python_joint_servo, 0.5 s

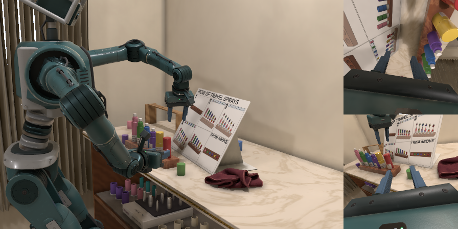R joints 67 76 -124 120 -113 -39 -15, 372 -185 110, 64 77 -8, 77 -64 1, 45. L joints 101 13 -112 80 95 -94 156, 502 120 162, -1 40 -92, -100 -5 -1, 52. Torso joints 409. Base. Camera 139 -1430 497, 21 96 -20, 98 -22 0
right.servo_j([1.161, 1.335, -2.156, 2.097, -1.968, -0.678, -0.258])
right.gripper.move(0.045)
left.servo_j([1.767, 0.232, -1.963, 1.389, 1.657, -1.640, 2.723])
left.gripper.move(0.052)
torso.move(0.409)
base.move(0.000, 0.000, 0.000)

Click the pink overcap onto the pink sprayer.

right.servo_j([1.162, 1.336, -2.156, 2.098, -1.967, -0.677, -0.259])
left.servo_j([1.830, 0.733, -2.062, 1.764, 1.543, -1.475, 2.587])
